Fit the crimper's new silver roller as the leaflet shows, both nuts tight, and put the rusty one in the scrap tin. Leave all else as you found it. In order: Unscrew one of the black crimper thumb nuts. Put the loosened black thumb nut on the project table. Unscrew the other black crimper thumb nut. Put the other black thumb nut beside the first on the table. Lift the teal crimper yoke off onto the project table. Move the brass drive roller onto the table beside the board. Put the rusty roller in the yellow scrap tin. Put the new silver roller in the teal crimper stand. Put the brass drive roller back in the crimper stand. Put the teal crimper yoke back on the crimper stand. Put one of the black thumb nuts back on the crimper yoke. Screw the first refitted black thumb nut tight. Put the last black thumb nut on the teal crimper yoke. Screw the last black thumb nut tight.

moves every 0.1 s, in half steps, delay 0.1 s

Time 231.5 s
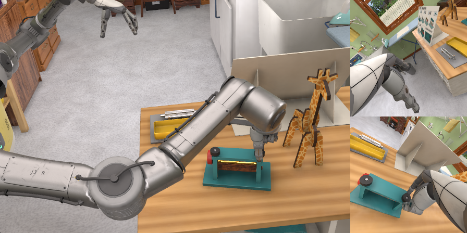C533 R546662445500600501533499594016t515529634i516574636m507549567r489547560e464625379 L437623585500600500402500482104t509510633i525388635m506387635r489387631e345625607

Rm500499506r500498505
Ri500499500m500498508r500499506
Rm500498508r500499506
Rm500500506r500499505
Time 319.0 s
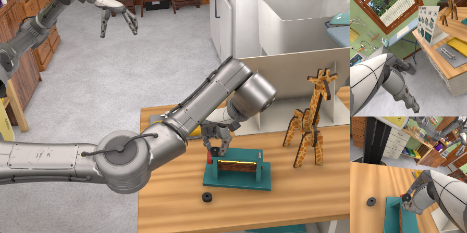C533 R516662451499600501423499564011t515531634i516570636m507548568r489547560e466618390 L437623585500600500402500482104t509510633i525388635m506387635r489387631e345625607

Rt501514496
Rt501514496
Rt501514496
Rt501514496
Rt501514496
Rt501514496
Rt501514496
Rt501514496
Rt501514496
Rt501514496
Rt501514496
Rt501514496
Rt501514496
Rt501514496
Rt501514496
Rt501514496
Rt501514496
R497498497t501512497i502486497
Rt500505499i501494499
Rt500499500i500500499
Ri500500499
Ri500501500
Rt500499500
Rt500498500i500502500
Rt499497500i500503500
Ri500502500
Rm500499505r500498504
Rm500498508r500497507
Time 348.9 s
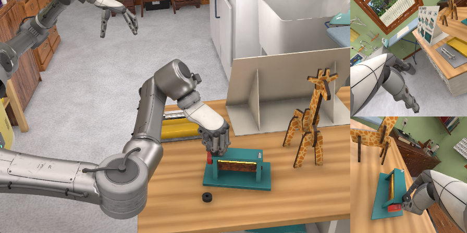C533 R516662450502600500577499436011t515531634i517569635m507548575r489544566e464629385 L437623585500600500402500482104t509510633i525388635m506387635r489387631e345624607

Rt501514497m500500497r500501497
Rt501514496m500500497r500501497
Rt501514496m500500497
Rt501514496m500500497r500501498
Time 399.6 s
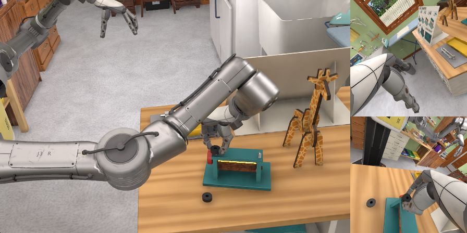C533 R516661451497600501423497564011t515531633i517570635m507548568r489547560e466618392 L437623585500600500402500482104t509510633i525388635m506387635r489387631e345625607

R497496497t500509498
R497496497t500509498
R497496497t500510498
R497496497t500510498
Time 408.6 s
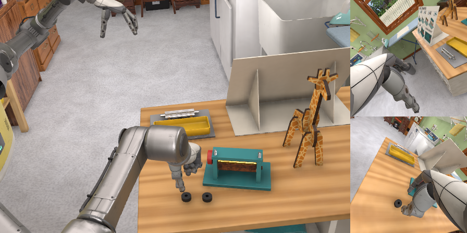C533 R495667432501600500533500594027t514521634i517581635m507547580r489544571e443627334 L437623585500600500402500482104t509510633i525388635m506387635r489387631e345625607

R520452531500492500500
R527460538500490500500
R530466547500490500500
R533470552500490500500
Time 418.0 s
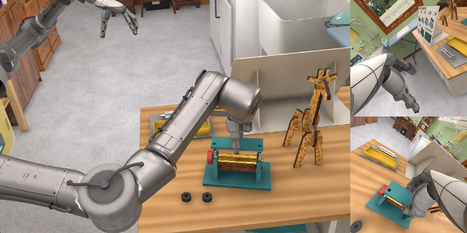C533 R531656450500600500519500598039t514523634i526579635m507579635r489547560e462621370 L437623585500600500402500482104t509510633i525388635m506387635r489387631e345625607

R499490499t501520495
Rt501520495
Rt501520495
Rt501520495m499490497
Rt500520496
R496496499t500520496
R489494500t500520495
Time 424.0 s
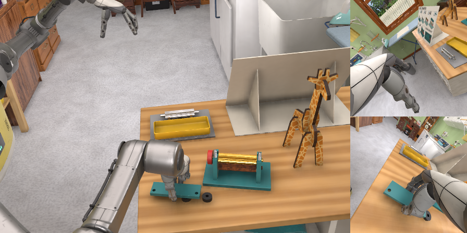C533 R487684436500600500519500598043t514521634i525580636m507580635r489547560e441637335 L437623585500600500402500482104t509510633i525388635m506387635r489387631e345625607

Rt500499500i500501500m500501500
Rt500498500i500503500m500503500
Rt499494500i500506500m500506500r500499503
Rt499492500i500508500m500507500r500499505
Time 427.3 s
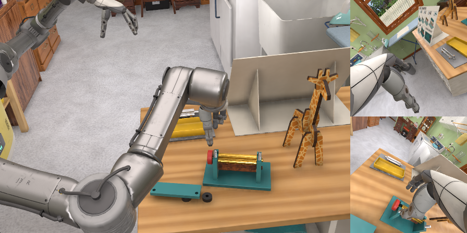C533 R517652456499600500519500598060t512512634i525589636m507589635r489544571e461621365 L437623585500600500402500482104t509510633i525388635m506387635r489387631e345625607

R557510489
R547518490
R534526492
R518532493e504510516
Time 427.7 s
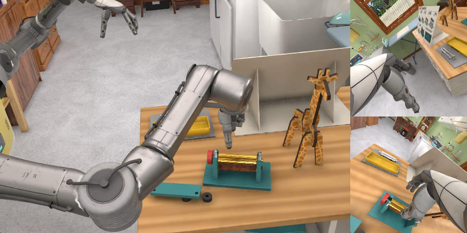C533 R528655454499600500519500598060t512512634i525589636m507589635r489544571e463622371 L437623585500600500402500482104t509510633i525388635m506387635r489387631e345625607

R506532494e503512508
R500528497e499510501
R499520499e500508503
R497510497e501506504
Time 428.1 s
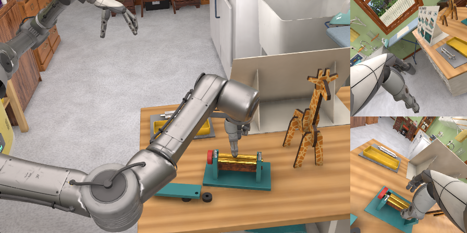C533 R530662454499600500519500598060t512512634i525589636m507589635r489544571e462624371 L437623585500600500402500482104t509510633i525388635m506387635r489387631e345625607

Re501504504
hold
hold
hold
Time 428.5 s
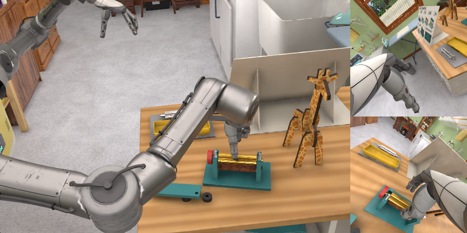C533 R530663454500600500519500598060t512512634i525589636m507589635r489544571e462624371 L437623585500600500402500482104t509510633i525388635m506387635r489387631e345625607

R499502499t501504500i500497500m500496500
R499508496t501505500i500495500m500495500
R499516496t501505500m500495500
R497520497t501504500i500495500m500495500
R497524497t501504500i500496500
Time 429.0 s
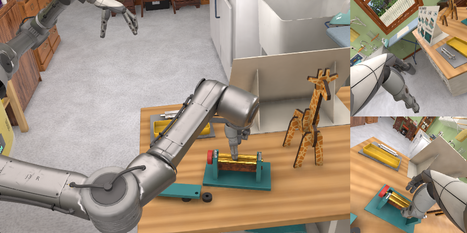C533 R530665453499600500519500598050t513517634i525584636m507584635r489544571e462626371 L437623585500600500402500482104t509510633i525388635m506387635r489387631e345625607

R497526494i500498500
R497526494t500509499i500495499m500495499r500500498
R497524497t500501500i500499500m501500500r499500500
R497518497m500501500r500500501
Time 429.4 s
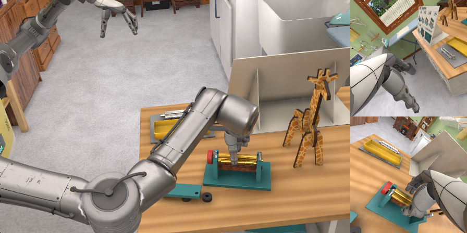C533 R530671453499600500519500598039t514524634i525579635m507579635r489544571e461629371 L437623585500600500402500482104t509510633i525388635m506387635r489387631e345625607

R499510499r500500501
R499504499i500501500
hold
hold
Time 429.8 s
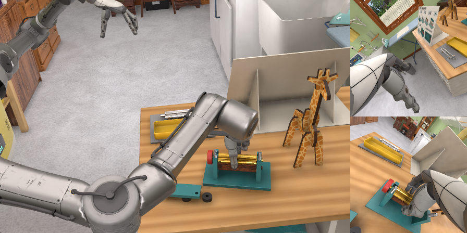C533 R530673453500600500519500598043t514521634i525581635m507581635r489544572e461630371 L437623585500600500402500482104t509510633i525388635m506387635r489387631e345625607

R497498497
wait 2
Rt500501500i500498500m500498500
R499498499499500499500t501505500i500495500m500495500
hold
Ri500495500m500495500
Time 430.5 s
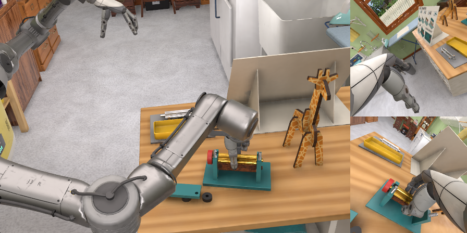C533 R530673453500600500519500598037t514524634i525577635m507578635r489544572e461630371 L437623585500600500402500482104t509510633i525388635m506387635r489387631e345625607

Rt501503500i500495500m500495500
Rt500503500i500495500m500495500
Rt501503500i500495500m500495500
Rt501503500i500495500m500495500
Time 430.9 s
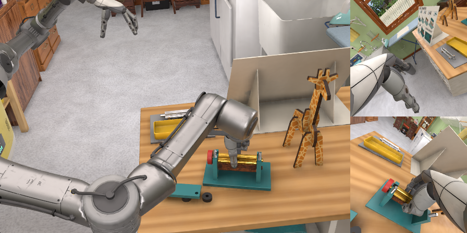C533 R530673453500600500519500598028t515528634i525572636m507572635r489544572e461630371 L437623585500600500402500482104t509510633i525388635m506387635r489387631e345625607

Rt501504500i500499500m500501500
R499498496
Rt500507498i499494498m500495498r500500499
Rt501516495i499488496m500489496r500500497
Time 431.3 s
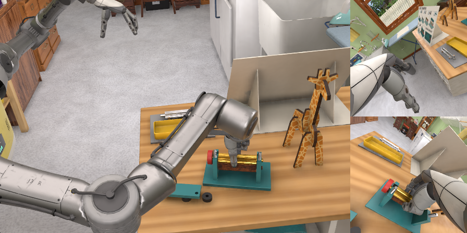C533 R530673453500600500519500598025t515530634i526571636m507572636r489544572e461630371 L437623585500600500402500482104t509510633i525388635m506387635r489387631e345625607

Rt502523492i498484495m500485495r500500497
Rt502523492m499487495r500500497
Rt502523493r500500497
Rt502523493r500500497
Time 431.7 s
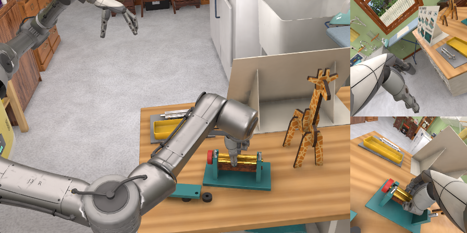C533 R530673453500600500519500598021t515532634i526569635m507570635r489544567e461630371 L437623585500600500402500482104t509510633i525388635m506387635r489387631e345625607

Rt502523492r500500497
Rt502523492r500501497
Rt502523492r500501497
R499494499t502523492r500501497
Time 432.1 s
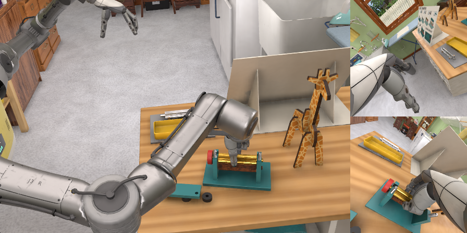C533 R530673453500600500519500598021t515532634i526569635m506570635r489544563e461630371 L437623585500600500402500482104t509510633i525388635m506387635r489387631e345625607

R499492499t501522492
R500488497t501523492r500501498
R500484497t501523492
R497482497t501523492r500502499
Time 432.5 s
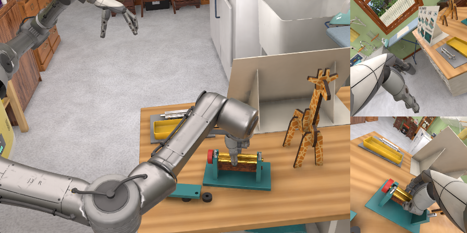C533 R530672453500600499519501598021t515531634i526569635m506570635r489546561e462629371 L437623585500600500402500482104t509510633i525388635m506387635r489387631e345625607

R497482497t501523492
R497482497t501523492
R497484497t501523492
R497484497t501523492
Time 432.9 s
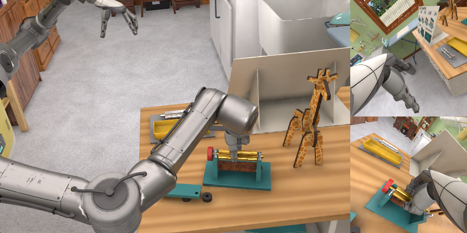C533 R530669453500600500519500598021t515531634i526569635m506570635r489547560e462628371 L437623585500600500402500482104t509510633i525388635m506387635r489387631e345625607

R499484496t501523492
R500482497t501523492
R499484499t501523492
R499486499t501523492
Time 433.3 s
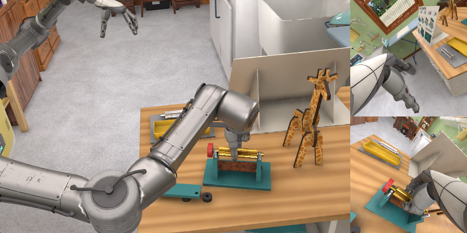C533 R530666453500600500519500598021t515531634i526569635m506569635r489547560e462627371 L437623585500600500402500482104t509510633i525388635m506387635r489387631e345625607

R499486496t501523492
R499486496t501523492
R497484497t501523492
R496486499t501524492
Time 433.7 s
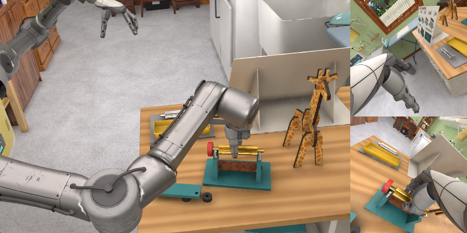C533 R530664453500600500519500598021t515531634i526569635m506569635r489547560e462626371 L437623585500600500402500482104t509510633i525388635m506387635r489387631e345625607

R497486500t501524492i498487496
R499486499t501524492
R499486499t501524492
R497486497t501524492m500489496
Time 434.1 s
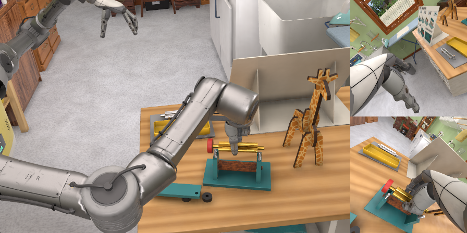C533 R530662453500600500519500598021t515531634i525569635m506569635r489547560e462624371 L437623585500600500402500482104t509510633i525388635m506387635r489387631e345625607

R496486499t500524492
R496486499t500524492
R497486497t500524492
Rt500524492
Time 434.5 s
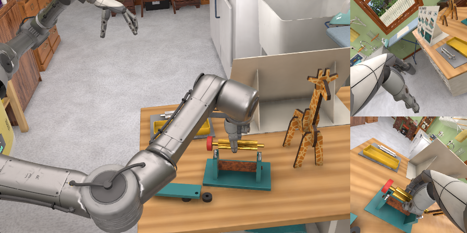C533 R530660453500600500519500598021t515531634i525569635m507569635r489547560e462623371 L437623585500600500402500482104t509510633i525388635m506387635r489387631e345625607

Rt500524492
Rt500524492
Rt500524492
R499496501t500524492
R499494510t500524492
R499492518t500524492
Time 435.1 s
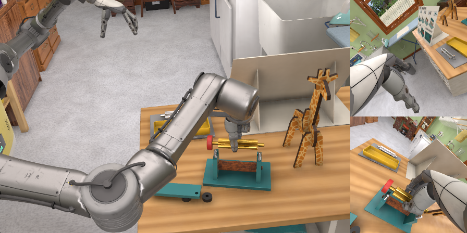C533 R530660454500600500519500598021t515531634i525569635m507569635r489547560e463623372 L437623585500600500402500482104t509510633i525388635m506387635r489387631e345625607

R500490523t500524492
R497492525t500524492
R487494530501500501500t500524492
R475494537t500524492
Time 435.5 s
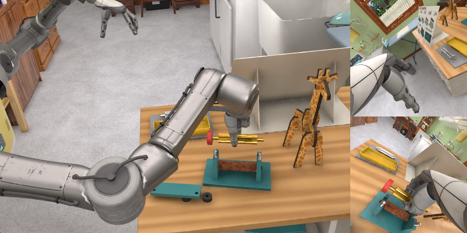C533 R530659459500600500519500598021t515531634i525569635m507569635r489547560e464623376 L437623585500600500402500482104t509510633i525388635m506387635r489387631e345625607

R460494542500500503500t500524492
R452498545t500524492e501502513
R450498541501500501500t500524492e501500507
R450498535503500503500t500524492
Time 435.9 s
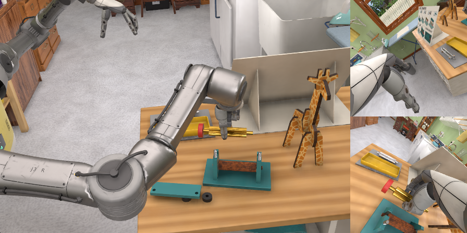C533 R522659469498600500519501598021t515531634i525569635m507569635r489547560e464623378 L437623585500600500402500482104t509510633i525388635m506387635r489387631e345625607

R450502533501500504500t500524492
R453504533501500504500t500524492
R458506531t500524492
R462512527501500504500t500524492
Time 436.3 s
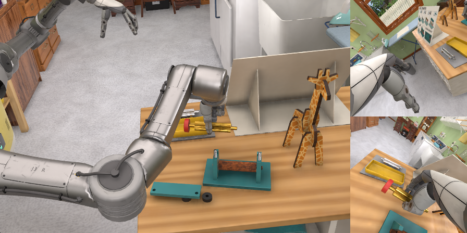C533 R512659476496600500519500598021t515531634i525569635m507569635r489547560e464625379 L437623585500600500402500482104t509510633i525388635m506387635r489387631e345625607

R469520523t500524492
R477528520t499524492
R484536516t499524492
R492542511t499524492
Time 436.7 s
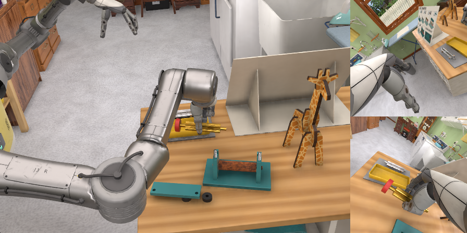C533 R507665482495600501519500598021t515531634i525569635m507569635r489547560e464629381 L437623585500600500402500482104t509510633i525388635m506387635r489387631e345625607

R497548508t499524492
R500548508t499524492
R499546504t499524492
R497538503t499524492
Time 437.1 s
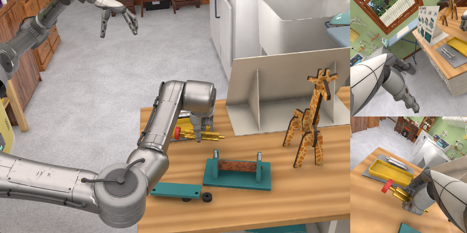C533 R506676484494600501519501598021t515531634i525569635m507569635r489547560e463635383 L437623585500600500402500482104t509510633i525388635m506387635r489387631e345625607

R497528503t499524492
R499520501t499524492
Rt499524492
Rt499524492
